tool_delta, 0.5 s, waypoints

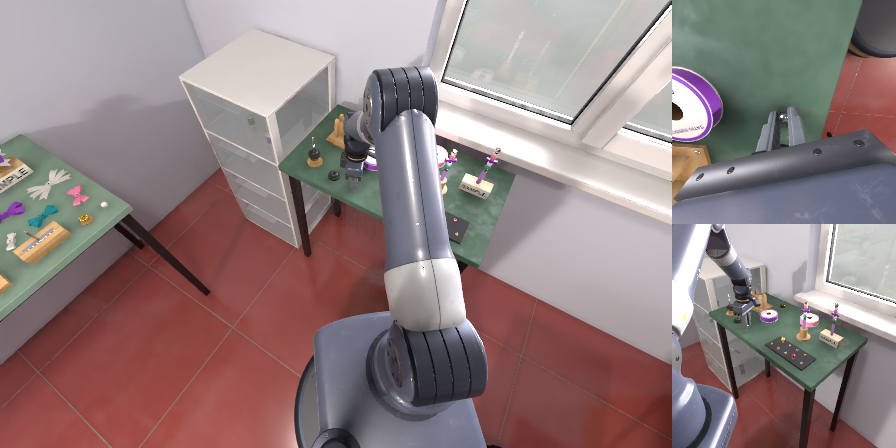R 59 740 622, 0 100 0, -17 0 -99, 14. Base. Camera 755, 0 85 53, 100 0 0

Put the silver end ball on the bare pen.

R516498455500500500494 B500500500
